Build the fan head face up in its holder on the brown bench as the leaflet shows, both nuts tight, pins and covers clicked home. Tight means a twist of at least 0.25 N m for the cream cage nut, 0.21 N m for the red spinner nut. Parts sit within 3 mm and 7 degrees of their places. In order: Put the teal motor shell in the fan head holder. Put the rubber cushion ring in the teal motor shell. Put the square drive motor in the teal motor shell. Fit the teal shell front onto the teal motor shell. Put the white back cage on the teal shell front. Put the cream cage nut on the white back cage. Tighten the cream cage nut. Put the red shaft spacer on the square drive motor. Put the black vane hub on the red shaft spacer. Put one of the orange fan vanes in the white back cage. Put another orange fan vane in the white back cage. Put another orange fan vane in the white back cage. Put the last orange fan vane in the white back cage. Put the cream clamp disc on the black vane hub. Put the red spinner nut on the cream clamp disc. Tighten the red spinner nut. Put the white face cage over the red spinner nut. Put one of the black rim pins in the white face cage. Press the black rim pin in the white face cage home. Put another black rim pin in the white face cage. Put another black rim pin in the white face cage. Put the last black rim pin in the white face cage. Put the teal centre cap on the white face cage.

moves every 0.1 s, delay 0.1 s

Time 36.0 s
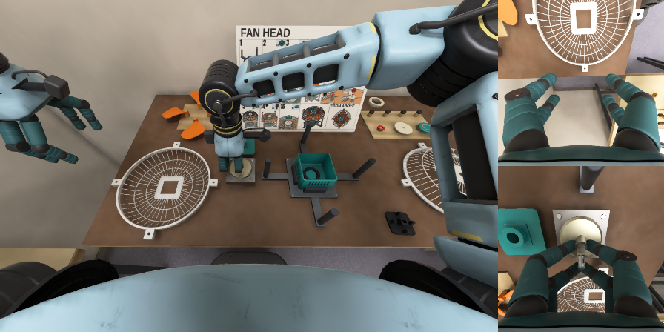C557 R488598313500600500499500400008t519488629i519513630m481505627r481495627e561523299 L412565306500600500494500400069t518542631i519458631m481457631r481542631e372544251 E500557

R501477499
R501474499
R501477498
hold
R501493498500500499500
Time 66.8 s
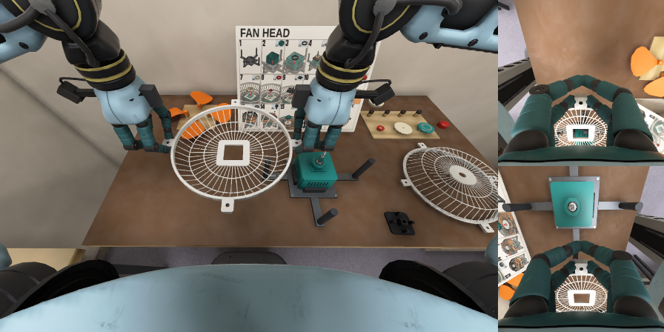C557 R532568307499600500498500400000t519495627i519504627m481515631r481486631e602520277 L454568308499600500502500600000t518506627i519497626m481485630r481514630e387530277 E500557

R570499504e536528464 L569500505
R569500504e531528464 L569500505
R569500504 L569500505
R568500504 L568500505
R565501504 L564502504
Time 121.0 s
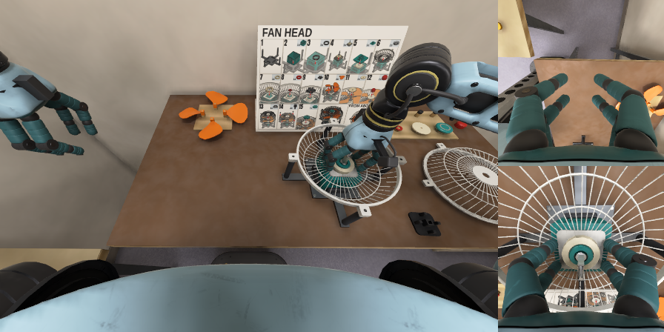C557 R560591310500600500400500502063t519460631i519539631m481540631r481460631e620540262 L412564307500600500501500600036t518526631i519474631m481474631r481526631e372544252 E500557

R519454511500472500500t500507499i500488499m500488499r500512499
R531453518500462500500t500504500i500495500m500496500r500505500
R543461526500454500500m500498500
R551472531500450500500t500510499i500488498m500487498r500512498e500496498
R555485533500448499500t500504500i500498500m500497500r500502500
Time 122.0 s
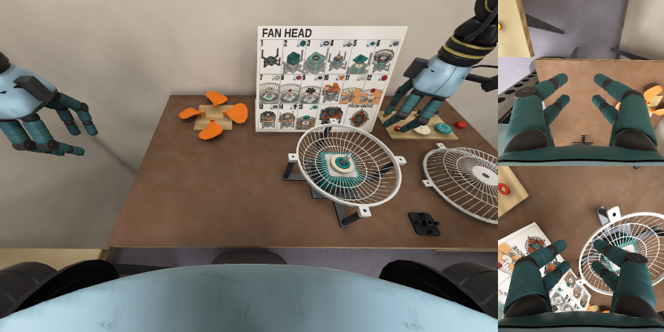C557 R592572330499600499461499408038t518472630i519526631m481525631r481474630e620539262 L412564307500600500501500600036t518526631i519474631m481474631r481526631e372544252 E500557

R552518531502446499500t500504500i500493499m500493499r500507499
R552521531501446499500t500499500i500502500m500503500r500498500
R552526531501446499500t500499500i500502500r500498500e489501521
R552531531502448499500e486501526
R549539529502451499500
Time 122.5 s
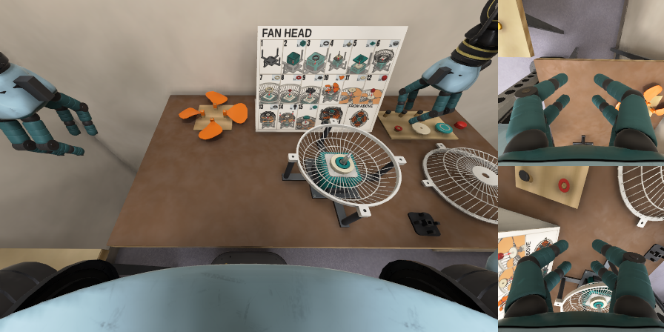C557 R614580343499600499538499407034t518474631i519524631m481524631r481476630e617540268 L412564307500600500501500600036t518526631i519474631m481474631r481526631e372544251 E500557

R544544526502455498500
R532545518502465498500
R520541511502476498500
R510527505
R504514501501495499500
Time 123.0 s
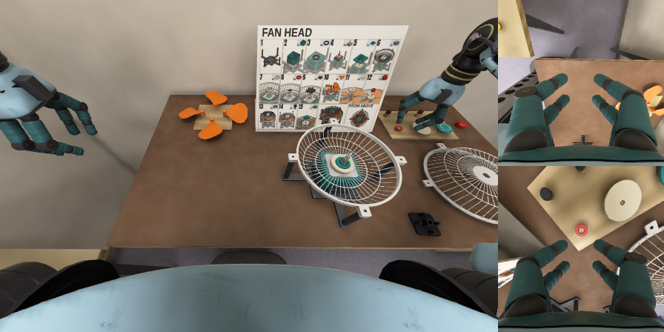C557 R630597352499600499583500445036t518474631i519526631m481526631r481474631e610544279 L412564307500600500501500600036t518526631i519474631m481474631r481526631e372544251 E500557

hold
hold
hold
hold
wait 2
R499507499
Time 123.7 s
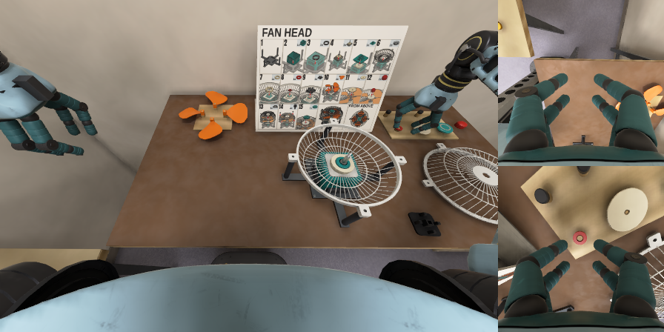C557 R631601353500600500586500448036t518474631i519526631m481526631r481474631e610545280 L412564307500600500501500600036t518526631i519474631m481474631r481526631e372544251 E500557

R498514499
R498519499
R499518499501499499500t500505500i500495500m500494500r500505500
R499513499t500512500i500489500m500488500r500511500
R499507499t500509500i500492500m500491500r500508500
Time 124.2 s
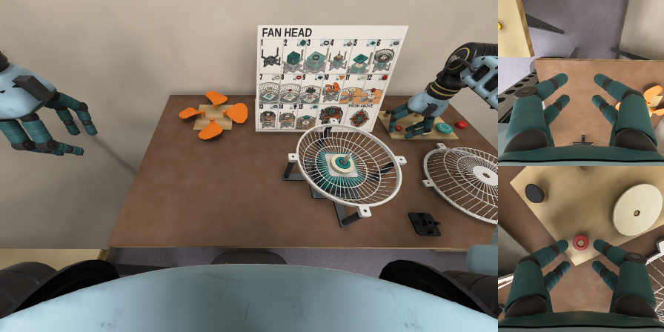C557 R631607353500600500586500449031t518476631i519524631m481524631r481476631e610547279 L412564307500600500501500600036t518526631i519474631m481474631r481526631e372544251 E500557

R500503499500500500500t500503499i500494499m500495499r500505499
R500501499t500505498i500490497m500492497r500509497
hold
Rt500506498i500490497m500493498r500507498
hold
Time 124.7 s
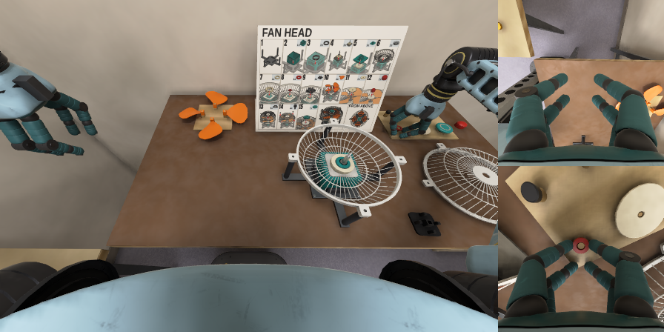C557 R631608353501600500586500449020t518482630i519518631m481512629r481489629e610548279 L412564307500600500501500600036t518526631i519474631m481474631r481526631e372544251 E500557

Rt500504499i500494498m500501500r500499500
R500498499t500502500i500496499m500504502r500496502
R500496499
R500491499m500503501r500497501
R499486498t500503499
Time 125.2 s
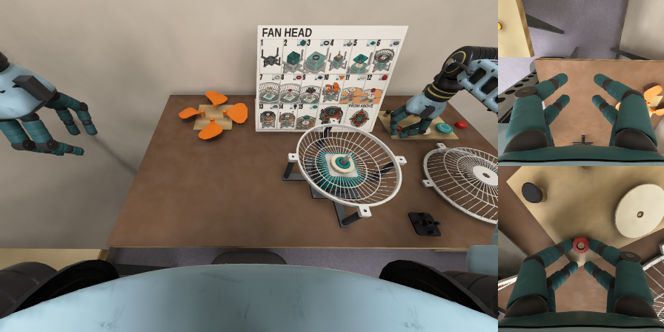C557 R631608353501600500586500449021t518482631i519518631m481512629r481488629e610548279 L412564307500600500501500600036t518526631i519474631m481474631r481526631e372544251 E500557

R499479498
R499476498
R500481499
hold
hold
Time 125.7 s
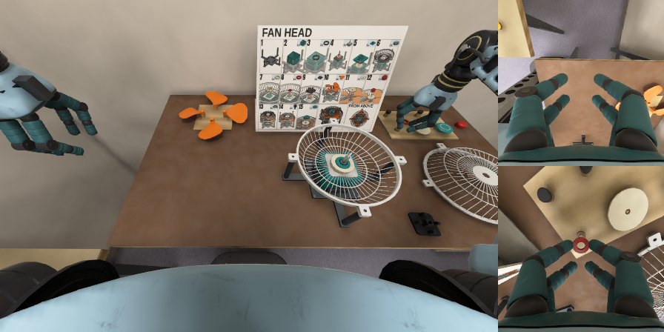C557 R631600353500600500586500449020t518482631i519518631m481514630r481486630e610545279 L412564307500600500501500600036t518526631i519474631m481474631r481526631e372544251 E500557

hold
R492486494
R484473488
R471463479
R460462472
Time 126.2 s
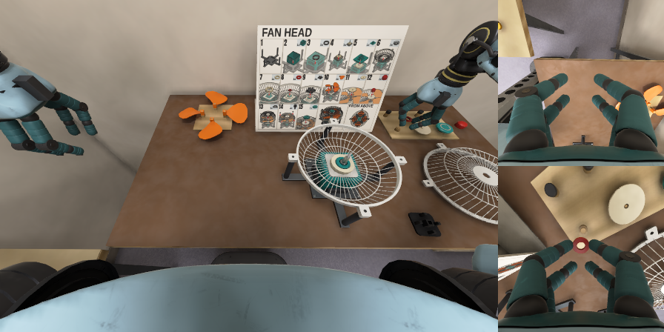C557 R629596352501600500586500449020t518482631i519518631m481514630r481486630e612544277 L412564307500600500501500600036t518526631i519474631m481474631r481526631e372544251 E500557

R452466467499500501500t500504499i500494498m500498499r500502499
R448470465i500492498m500497499r500503499
R446474463t500505499m500496499
R444476462t500506498i500491497r500503499
R444479461i500491497m500497499r500503499
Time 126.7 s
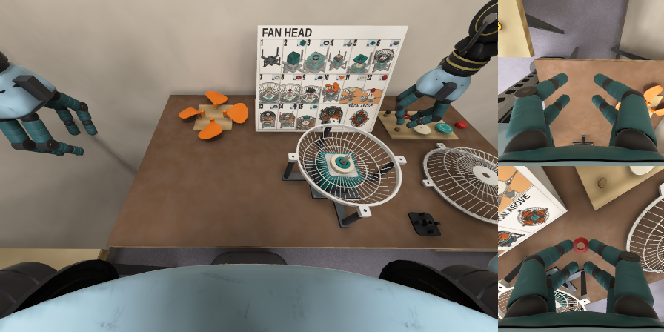C557 R610582340501600501586499449020t518482631i519518631m481512629r481488629e619541265 L412564307500600500501500600036t518526631i519474631m481474631r481526631e372544252 E500557

R443481462e504496489
R443484461i500490497e502495493
R443485461498500502500e500493497
R443488461e499494500
R442491461e497492504
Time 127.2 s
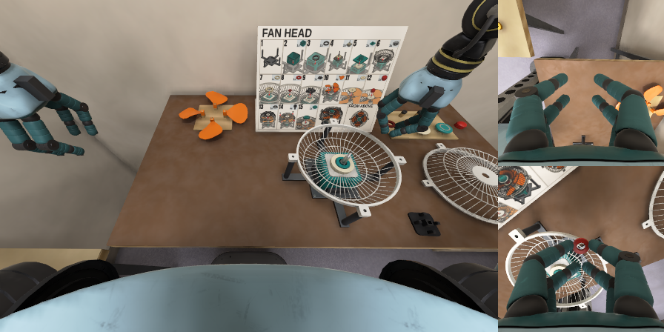C557 R586575324501600501586499449019t518483630i519518631m481509628r481491628e621540259 L412564307500600500501500600036t518526631i519474631m481474631r481526631e372544252 E500557

R442496461e495490507
R445503462
R456512469
R469519477
R483517487
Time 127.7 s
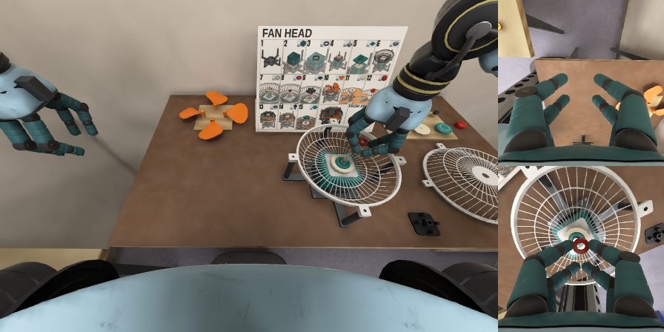C557 R562574309501600500586499449019t518483630i519518631m481509628r481491628e619537262 L412564307500600500501500600036t518526631i519474631m481474631r481526631e372544252 E500557

hold
R498503498499500501500
R500500499t500503499i500493498m500503501r500497501
Rt500502500i500495499m500505502r500495502
hold
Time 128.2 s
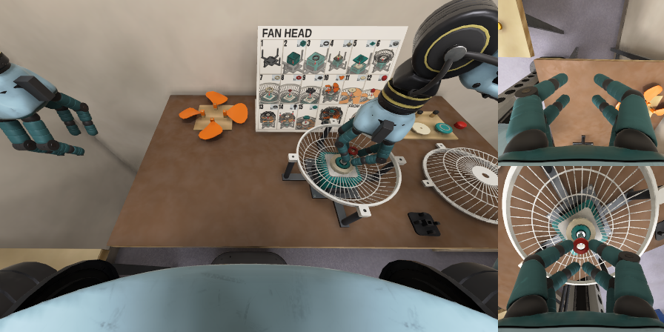C557 R558578306500600499586500449019t518482630i519518631m481510628r481490628e619538263 L412564307500600500501500600036t518526631i519474631m481474631r481526631e372544252 E500557

Ri500495498
hold
hold
R500508499500501500500
R501515499499501501500
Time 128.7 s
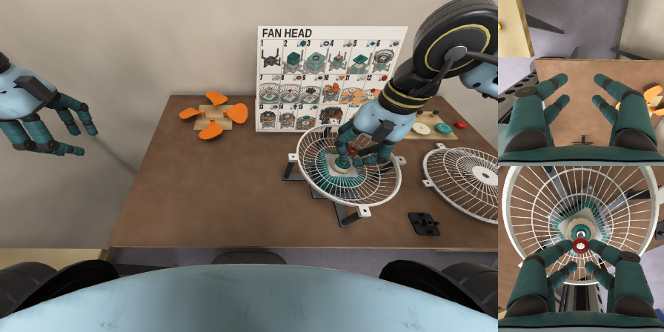C557 R558578306499600498586500449020t518481631i519518631m481513630r481486630e619538263 L412564307500600500501500600036t518526631i519474631m481474631r481526631e372544252 E500557

R501516499
R501511499
R500507499
R500505499
hold
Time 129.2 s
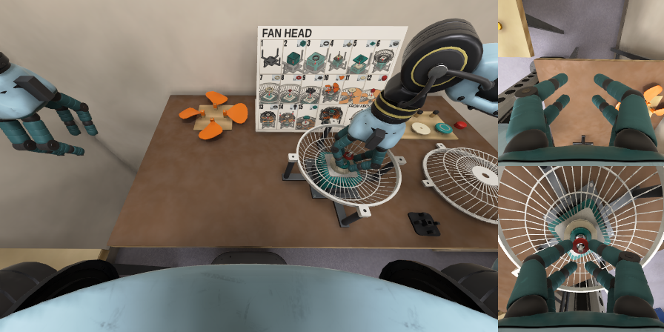C557 R558583306499600497586500448020t518481631i519517631m481514630r481486630e619539262 L412564307500600500501500600036t518526631i519474631m481474631r481526631e372544252 E500557

hold
hold
hold
hold
hold
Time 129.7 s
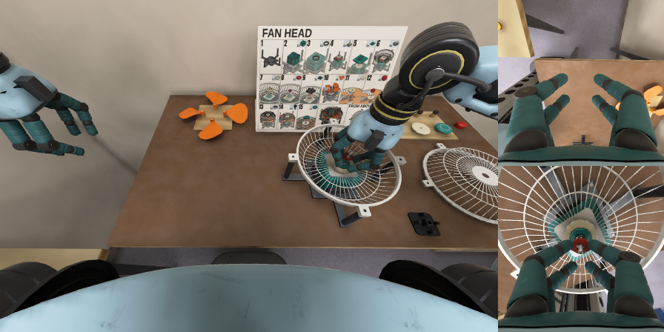C557 R558584306499600497586500448020t518481631i519518631m481514630r481486630e620540262 L412564307500600500501500600036t518526631i519474631m481474631r481526631e372544252 E500557

R500500498
R500501498
R500503499
R500504499
R500506499
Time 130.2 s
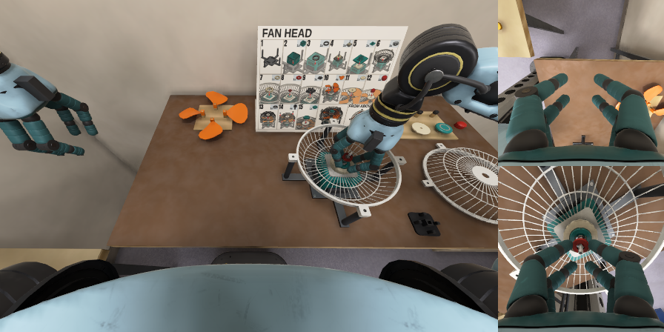C557 R558585306499600498586500448020t518481631i519518631m481514630r481486630e620540262 L412564307500600500501500600036t518526631i519474631m481474631r481526631e372544252 E500557

R500508499
R500509499
R500508499
R500505499
hold
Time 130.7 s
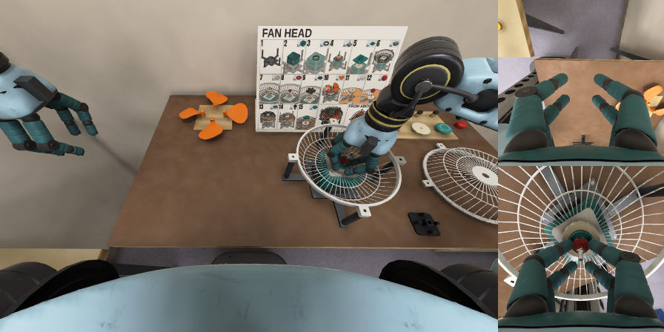C557 R558588306499600497586500448020t518482631i519518631m481514630r481486630e620541262 L412564307500600500501500600036t518526631i519474631m481474631r481526631e372544252 E500557

hold
hold
Rt500502500i500498500
Rt500499500i500499500
Rt500498500i500502500m500502500r500498500
Rt500495500i500504500m500505500r500495500
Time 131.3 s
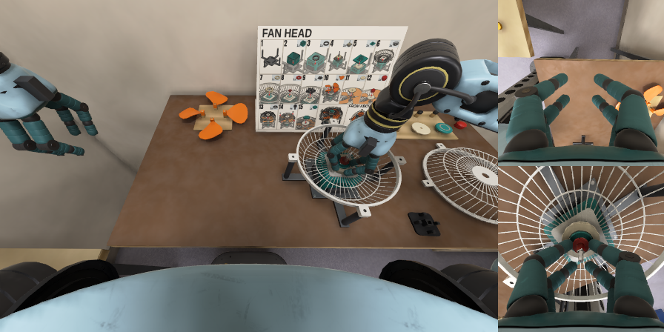C557 R558589306499600498586500448021t518481631i519518631m481514630r481486630e620541262 L412564307500600500501500600036t518526631i519474631m481474631r481526631e372544252 E500557

Rt500493500i500507500m500509501r500491501
Rt500495500m500509501r500491501
Rt500498500i500503500
Ri500501500
R501499499m500502500r500498500
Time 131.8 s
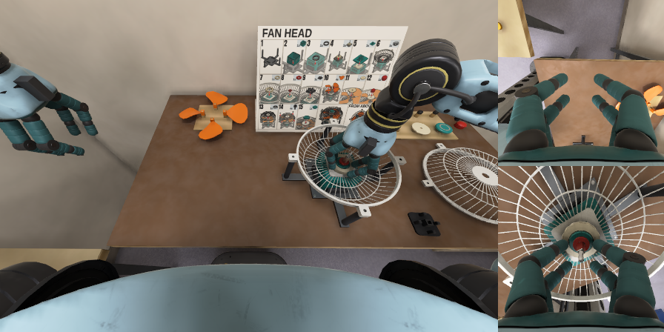C557 R558589306499600497586500448034t518475631i519525631m481522631r481477631e620541262 L412564307500600500501500600036t518526631i519474631m481474631r481526631e372544252 E500557

hold
Rm500501500
R500499499
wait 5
R503484498500499500500t500499500i500501500m500502500r500498500
R507468496500497500500t500495500i500505500m500506500r500494500
R518455490501494500500
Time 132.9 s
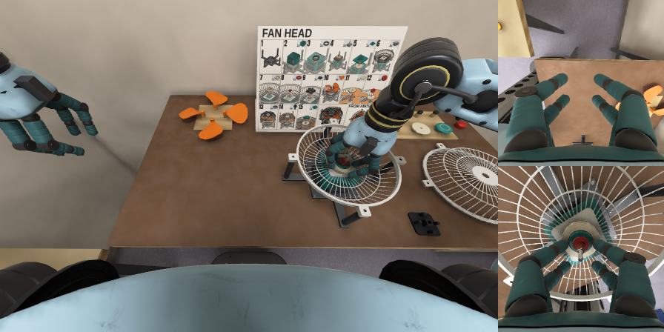C557 R558588306499600497586500448034t518475631i519525631m481524631r481475631e620541262 L412564307500600500501500600036t518526631i519474631m481474631r481526631e372544252 E500557

R530454484501491500500t500495500i500506500m500505500r500495500
R544464478501489499500t500495500i500506500m500506500r500494500
R555478474500488499500t500495500i500506500m500505500r500495500
R560495471500487499500t500493500i500507500m500507500r500493500
R561508470500487499500
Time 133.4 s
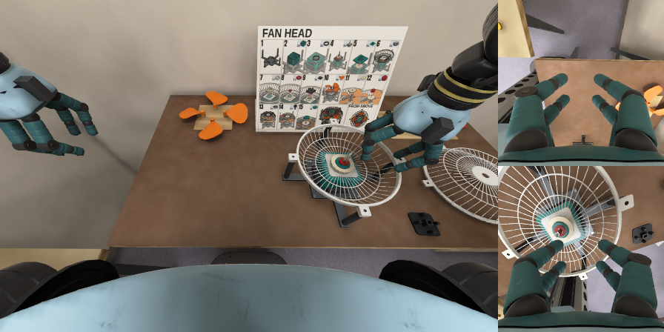C557 R571571300499600500591501459049t518467631i519532631m481533631r481467631e624543251 L412564307500600500501500600036t518526631i519474631m481474631r481526631e372544252 E500557

R560519470500486499500t500495500i500506500m500506500r500494500
R558525471500486499500
R555532473500487499500e492523438
R552537474500488498500e487511438
R546545477500489498500e484498439
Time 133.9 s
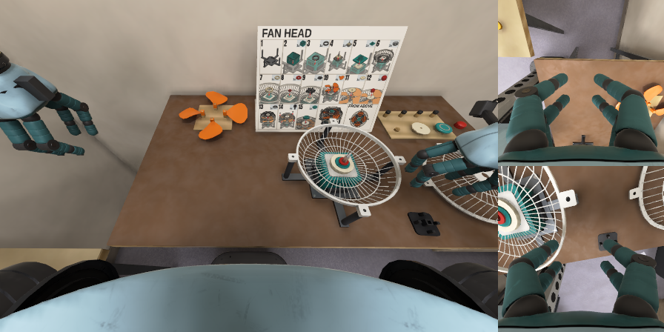C557 R596578288498600500598502478063t518461631i519539631m481539631r481461631e624557225 L412564307500600500501500600036t518526631i519474631m481474631r481526631e372544252 E500557

R540548479500490498500e482486448
R528547485500492498500
R517540490500494498500
R507527495
R502514498
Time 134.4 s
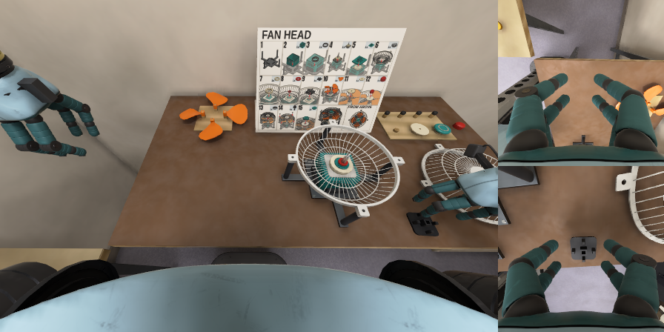C557 R611597281499600500600501491063t518460631i519540631m481540631r481460631e618555206 L412565307500600500501500600036t518526631i519474631m481474631r481526631e372544252 E500557

hold
hold
hold
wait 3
R500507498
R500515498501501500500
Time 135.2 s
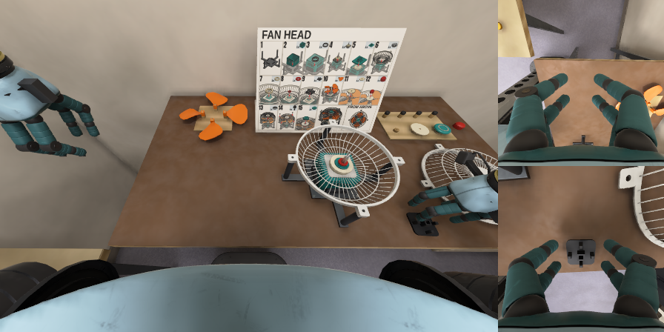C557 R612602281500600500600500493063t518460631i519540631m481540631r481460631e618555205 L412565307500600500501500600036t518526631i519474631m481474631r481526631e372544252 E500557

R500520498
R500519499t500506500i500494500m500494500r500506500
R500513499t500512500i500488500m500488500r500512500
R500507499i500488500m500488500r500512500
Rt500508498i500486498m500486498r500514498
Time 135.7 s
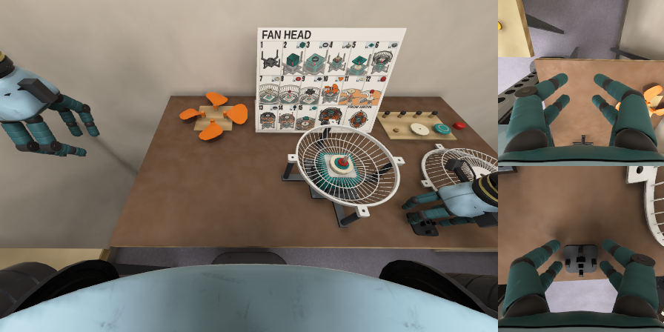C557 R612608280500600500600500492058t518463631i519538631m481538631r481462631e617554204 L412565307500600500501500600036t518526631i519474631m481474631r481526631e372544252 E500557

R499501499t500519494i500470490m500469490r500531490
Rt500527489i500459480m500455479r500545479
R500500499t500518493i500473487m500461484r500538484
R500499499t500512494i500482489m500454476r500545477
R500497499t500510495i500487492m500451473r500548473
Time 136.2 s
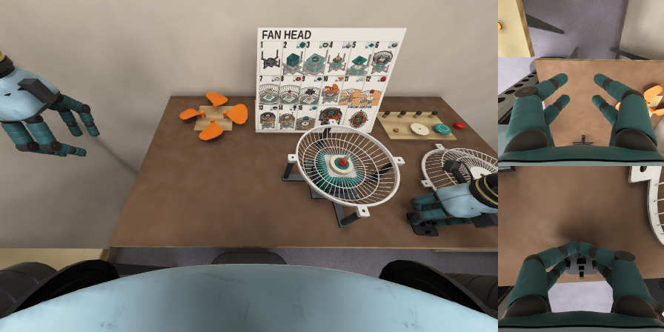C557 R612609280500600500600500492000t518490625i519501621m481531631r481470631e617554204 L412565307500600500501500600036t518526631i519474631m481474631r481526631e372544252 E500557

R500492499i500486491m500450472r500549472
R500486499
R500479500e501505501
R500476500
R500482500
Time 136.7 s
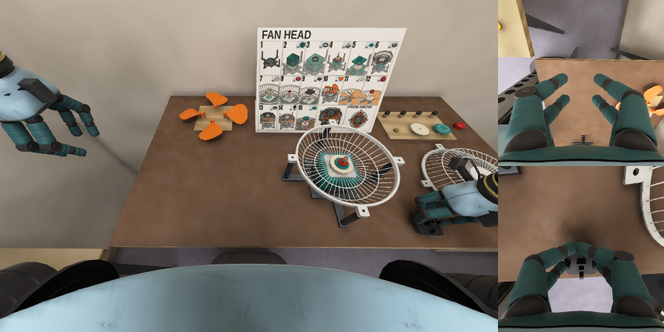C557 R612605280500600501600500492000t518490624i519500621m481530631r481470631e617554204 L412565307500600500501500600036t518526631i519474631m481474631r481526631e372544252 E500557

R500490499
hold
hold
hold
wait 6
R495487496
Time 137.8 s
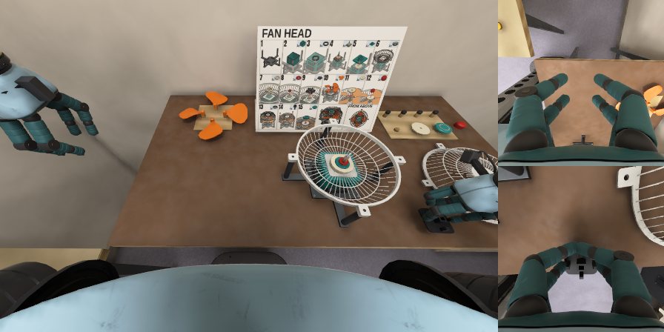C557 R612600280500600501600500492000t518490624i519500621m481530631r481470631e617554204 L412564307500600500501500600036t518526631i519474631m481474631r481526631e372544252 E500557

R489473493
R478461495
R467457502500499500500
R458458511
R452462519
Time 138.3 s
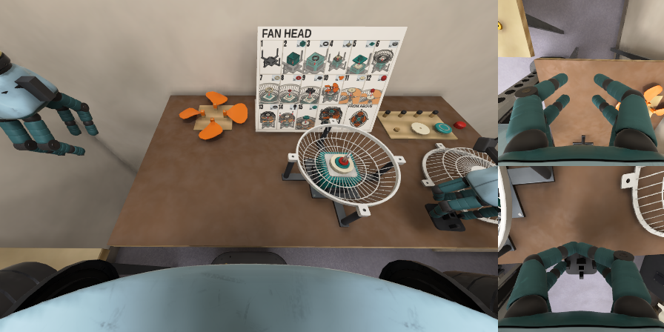C557 R604587280501600501600500492000t518490624i519500621m481530631r481470631e618554206 L412564307500600500501500600036t518526631i519474631m481474631r481526631e372544252 E500557

R450468525
R448472528500499501500
R448476531
R448479534500499501500
R449483537500499501500
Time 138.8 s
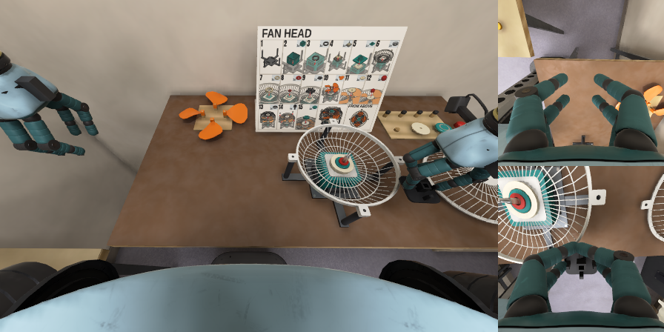C557 R583574291501600501600499494000t518490624i519500621m481530631r481470631e625549231 L412564307500600500501500600036t518526631i519474631m481474631r481526631e372544252 E500557

R449487539
R452493542
R457500543501499500500
R469510537
R480517527
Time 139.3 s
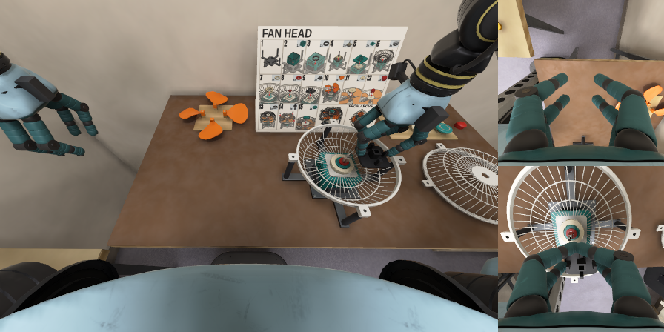C557 R564571309501600500600499495000t518490624i519500621m481530631r481470631e620546263 L412564307500600500501500600036t518526631i519474631m481474631r481526631e372544252 E500557

R491515515
hold
R500502501501500501500
hold
hold
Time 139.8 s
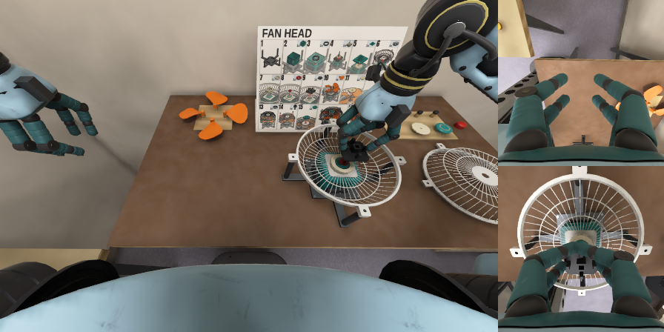C557 R560575314501600501600499495000t518490624i519500621m481530631r481470631e617547270 L412564307500600500501500600036t518526631i519474631m481474631r481526631e372544251 E500557

hold
hold
R500500499
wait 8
R500500499
R500502499
R500504499
R501507499
R501510499
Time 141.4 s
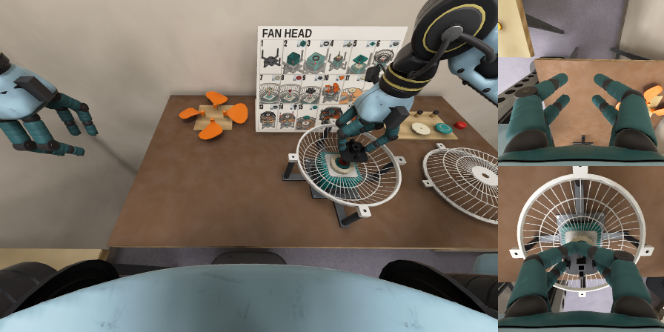C557 R560576314500600501600500495000t518490624i519500621m481530631r481470631e617547270 L412564307500600500501500600036t518526631i519474631m481474631r481526631e372544251 E500557

R501512499
R500513499
R500512499e501499497
R500508499e501500498
Re500498499
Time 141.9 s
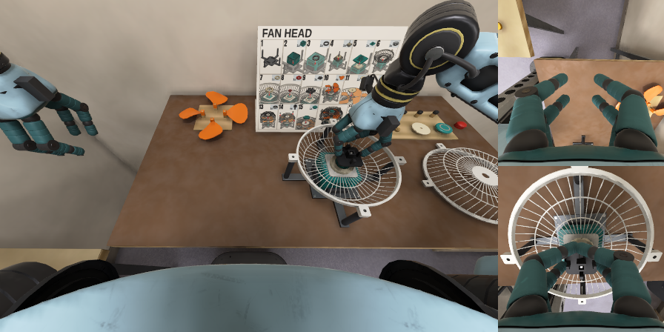C557 R560581314501600501600500495000t518490624i519500621m481530631r481470631e618549269 L412564307500600500501500600036t518526631i519474631m481474631r481526631e372544251 E500557

hold
hold
hold
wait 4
R500504499500499500500
R500508499500497500500
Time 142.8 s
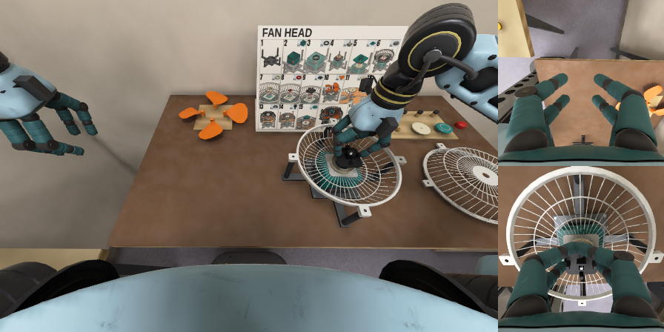C557 R560582314500600501600500495000t518490624i519500621m481530631r481470631e618548268 L412564307500600500501500600036t518526631i519474631m481474631r481526631e372544252 E500557

R500510499
R500509499500497500500
R500506499
hold
hold
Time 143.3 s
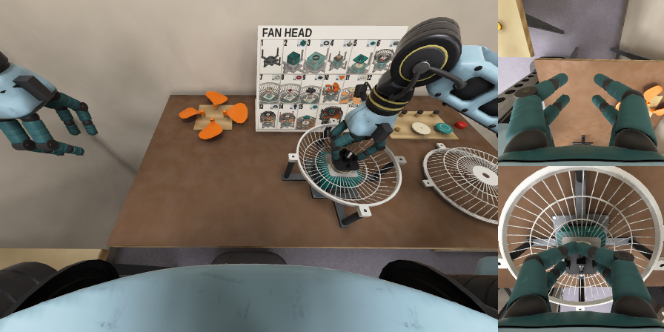C557 R560585314501600501600499499000t518490624i519500621m481530631r481470631e618549268 L412564307500600500501500600036t518526631i519474631m481474631r481526631e372544252 E500557

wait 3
Ri500487492r500549473
Rt500501500i500498500m500461484r500538484
Rt500483505i500521508m500487497r500512497
Rt500471506i500538509m500508500r500491500
Rt500472505i500538508m500511500r500488500
Rm500512500r500487500
Rm500508500r500492500
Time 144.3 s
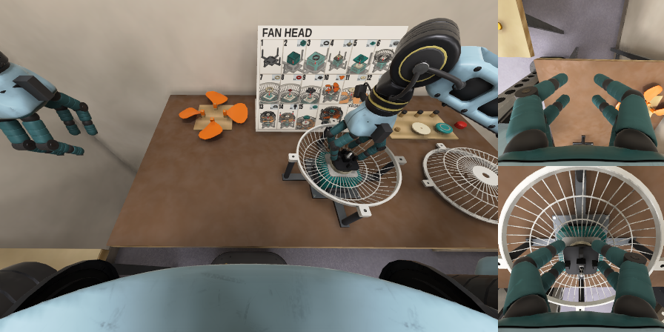C557 R560585314501600501600499499036t518470630i519522629m481533631r481467631e618549268 L412564307500600500501500600036t518526631i519474631m481474631r481526631e372544252 E500557

Rm500502500r500498500
R500499499
hold
hold
hold
R501499499
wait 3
R502488498500490500500
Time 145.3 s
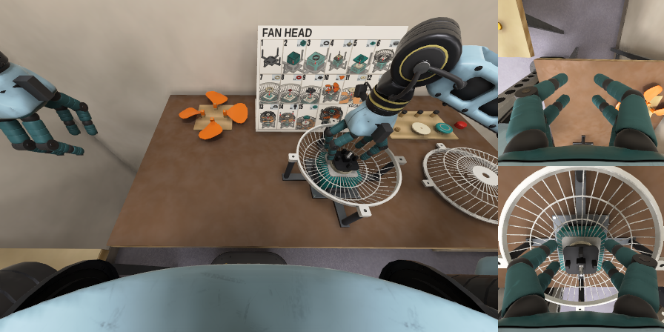C557 R560585314501600501600500499065t518459631i519541631m481542631r481458631e618549268 L412564307500600500501500600036t518526631i519474631m481474631r481526631e372544252 E500557

R506477497500479500500
R512468495500465499500
R518467492500457499500
R522469491499452499500
R525473490499450500500
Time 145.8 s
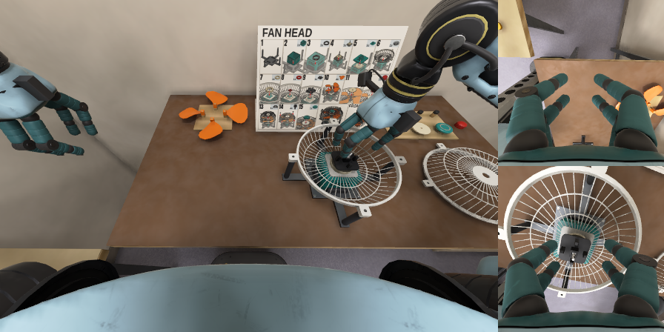C557 R563576313501600501595499532065t518459631i519541631m481541631r481458631e619547267 L412564307500600500501500600036t518526631i519474631m481474631r481526631e372544252 E500557

R528477489499450500500
R530479489499450500500e508494479
R532482487499450499500e508490475
R534484487499451499500e508488471
R534491486499455499500e508493469
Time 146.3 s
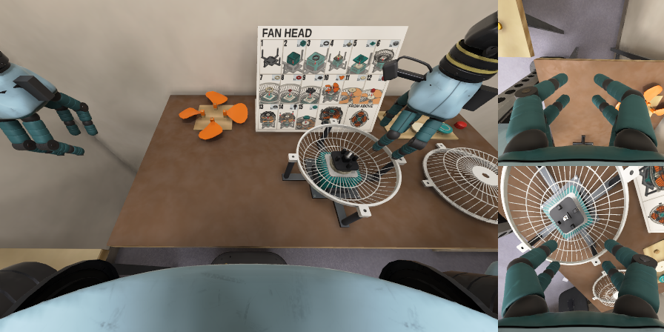C557 R575566309500600501549499587065t518459631i519541631m481541631r481458631e622545258 L412564307500600500501500600036t518526631i519474631m481474631r481526631e372544251 E500557

R531497488499463500500e506498473
R521501492500476500500e504501481
R510501496500488500500
hold
hold
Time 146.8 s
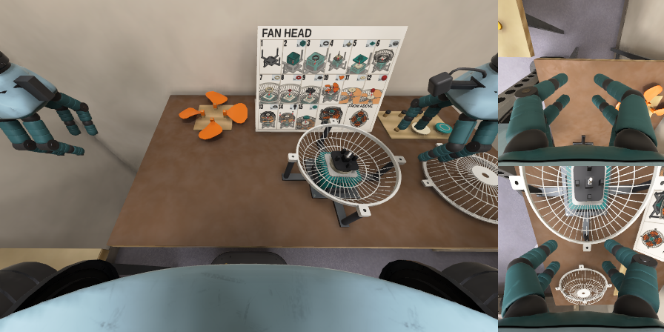C557 R586564305499600500502500600065t518459631i519541631m481541631r481458631e624544248 L412564307500600500501500600036t518526631i519474631m481474631r481526631e372544252 E500557

R500500499
B500499500
B502493500
B506480500
B511465500
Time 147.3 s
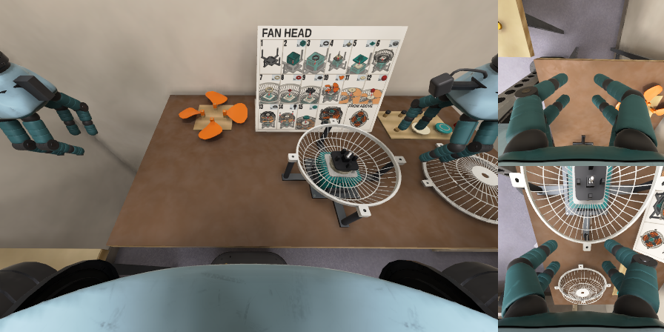C557 R586564305500600500502500600065t518459631i519541631m481541631r481458631e625544248 L412564307500600500501500600036t518526631i519474631m481474631r481526631e373544252 E500557

B515453500
B518445500
B519440500
B519440500
B518445500
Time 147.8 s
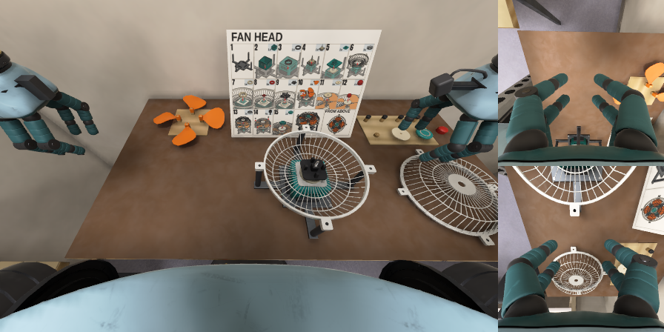C557 R586565305500600500502500600065t518459631i519541631m481541631r481458631e624544248 L412564307500600500501500600036t518526631i519474631m481474631r481526631e372544252 E500557

B515453500
B511464500
B507478500
hold
hold
